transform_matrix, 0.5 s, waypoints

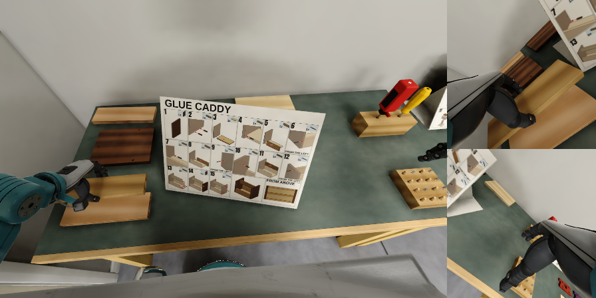R 271 -506 1014, 0 0 -100, 100 0 0, 96, tips 15 -12 123, 21 106 124, 4 106 125. L 376 321 898, 0 0 -100, -100 -1 0, 54, tips 15 -16 124, 21 -84 126, 4 -85 125. Base. Head -5 55. Camera 123 -6 1403, 57 -5 -82, -9 -100 0
right matrix: -0.001 1.000 0.002 0.271 1.000 0.001 0.000 -0.506 0.000 0.002 -1.000 1.014; gripper: 0.096; thumb: 0.015 -0.012 0.123; index: 0.021 0.106 0.124; middle: 0.004 0.106 0.125
left matrix: 0.006 -1.000 0.000 0.376 -1.000 -0.006 0.002 0.321 -0.002 0.000 -1.000 0.898; gripper: 0.054; thumb: 0.015 -0.016 0.124; index: 0.021 -0.084 0.126; middle: 0.004 -0.085 0.125
base: 0.000 0.000 0.000
head: -0.086 0.959

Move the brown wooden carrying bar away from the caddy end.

right matrix: 0.000 1.000 0.000 0.271 1.000 0.000 0.001 -0.506 0.001 0.000 -1.000 1.014
left matrix: -0.009 -1.000 0.001 0.320 -1.000 0.009 0.000 0.256 0.000 -0.001 -1.000 0.888; gripper: 0.039; thumb: 0.016 -0.048 0.116; index: 0.020 -0.061 0.123; middle: 0.004 -0.072 0.123
base: 0.000 0.001 0.000
head: -0.084 0.959
